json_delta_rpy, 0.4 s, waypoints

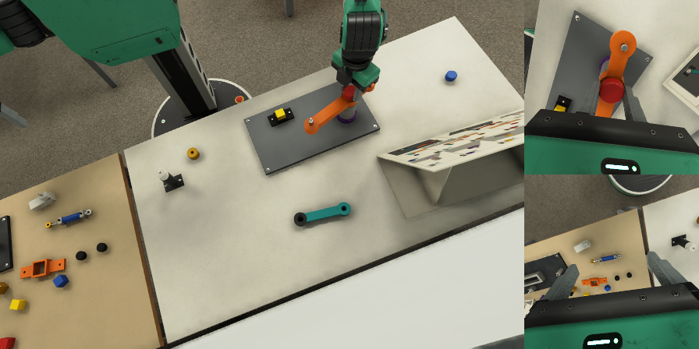R 399 -290 320, 0 0 -100, 0 100 0, 110. L 445 548 136, 1 1 -100, 91 42 1, 36. Camera 899 310 891, -36 -5 -93, 23 96 -14

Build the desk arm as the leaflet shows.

{"right": {"position": {"x": -0.1, "y": -0.6, "z": -0.1}}, "left": {"position": {"x": -0.2, "y": 0.4, "z": 0.2}, "rotation": {"roll": 0.4, "pitch": -0.2, "yaw": -38.0}, "grip": 0.30}}
